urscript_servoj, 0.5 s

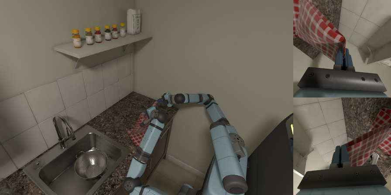R joints 106 52 -75 116 55 -82 -26, 615 -255 1252, 88 0 -47, -47 0 -88, 3. L joints 80 3 -48 100 31 -89 -36, 619 -81 1251, 80 -42 -42, 46 0 89, 3. Torso joints 201. Camera 200 655 1921, 42 -72 -54, -84 -53 6
servoj([1.8430, 0.8993, -1.3155, 2.0326, 0.9569, -1.4348, -0.4555]) # right
rq_move(248) # right
servoj([1.3963, 0.0485, -0.8404, 1.7378, 0.5390, -1.5495, -0.6260]) # left
rq_move(246) # left
set_torso([0.201])

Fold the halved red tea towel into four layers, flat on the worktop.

rq_move(254) # right
servoj([1.3965, 0.0484, -0.8405, 1.7380, 0.5393, -1.5503, -0.6263]) # left
rq_move(255) # left
